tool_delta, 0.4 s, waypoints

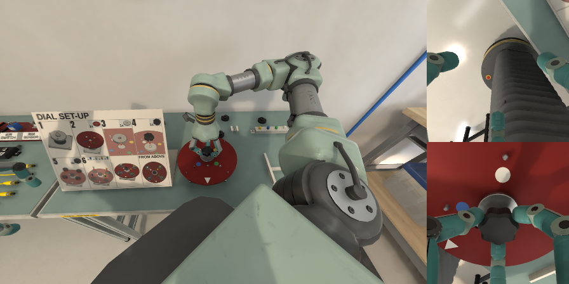R -24 421 347, 0 100 0, 92 0 39, 37, tips 0 -26 146, 24 13 147, -24 14 146. L -416 299 96, 0 100 0, 16 0 99, 94, tips 0 55 147, 48 -27 147, -48 -27 146. Base. Camera 539, 0 73 68, 100 0 0

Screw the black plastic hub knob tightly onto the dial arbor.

R498501499499500627485t500515494i480490491m517488491 L500500500500500500501t500500500i500500500m499500500 B500500500
